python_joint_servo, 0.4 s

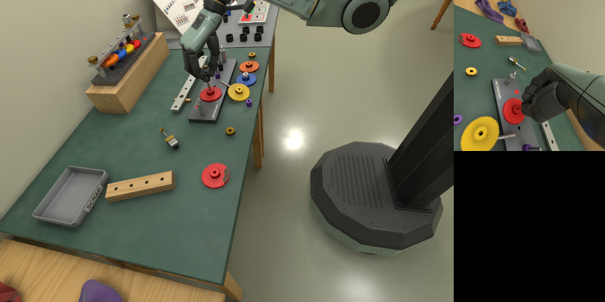R joints 1 24 90 25 -85 -41, 691 89 921, 3 0 -100, 72 69 2, 7, tips 20 43 148, 31 69 150, 8 69 149, -14 51 69. Torso joints 680. Base. Camera 450 665 1310, 24 -58 -78, -97 -20 -15
arm.servo_j([0.021, 0.427, 1.575, 0.444, -1.490, -0.709])
arm.gripper.move(0.007)
arm.move_thumb(0.020, 0.043, 0.148)
arm.move_index(0.031, 0.069, 0.150)
arm.move_middle(0.008, 0.069, 0.149)
arm.move_ring(-0.014, 0.051, 0.069)
torso.move(0.680)
base.move(0.000, 0.000, 0.000)

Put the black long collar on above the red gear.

arm.servo_j([0.017, 0.424, 1.573, 0.442, -1.484, -0.708])
arm.gripper.move(0.000)
arm.move_thumb(0.021, 0.047, 0.147)
arm.move_index(0.031, 0.067, 0.149)
arm.move_middle(0.008, 0.067, 0.148)
arm.move_ring(-0.014, 0.051, 0.070)
